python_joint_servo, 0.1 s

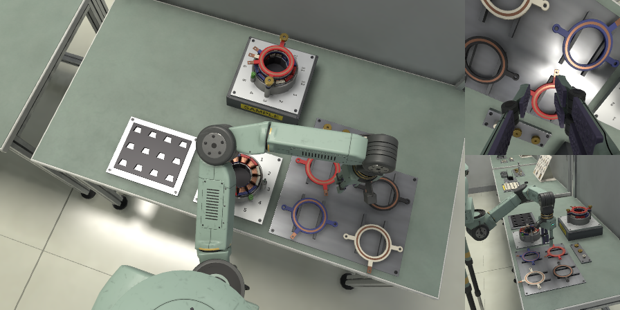R joints -24 113 74 102 63 100 68, 603 -246 137, -1 1 -100, -47 88 1, 34. Torso joints 586. Base. Camera 246 -37 1193, 30 11 -95, 33 -94 0
arm.servo_j([-0.412, 1.978, 1.285, 1.784, 1.097, 1.749, 1.182])
arm.gripper.move(0.034)
torso.move(0.586)
base.move(0.000, 0.000, 0.000)

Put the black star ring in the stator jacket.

arm.servo_j([-0.220, 1.982, 1.397, 1.592, 1.152, 1.723, 1.092])
